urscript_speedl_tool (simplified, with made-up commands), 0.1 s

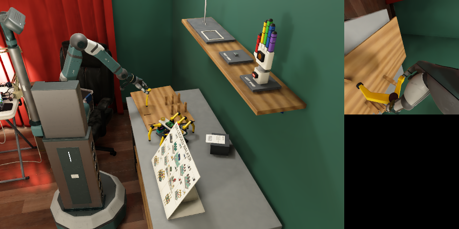R -166 1088 1816, 75 62 -23, 13 21 97, 51, tips 16 2 125, 14 91 126, 7 45 63. Base. Camera 1258, 0 58 81, 100 0 0

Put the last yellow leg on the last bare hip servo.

speedl(in_tool([-0.003, -0.048, -0.003, 0.07, 0.01, 0.05]), a=5)
rq_move(160)
set_thumb([0.000, 0.000, 0.000])
set_index([0.000, 0.000, 0.000])
set_middle([0.000, 0.000, 0.000])
set_base([0.000, 0.000, 0.00])
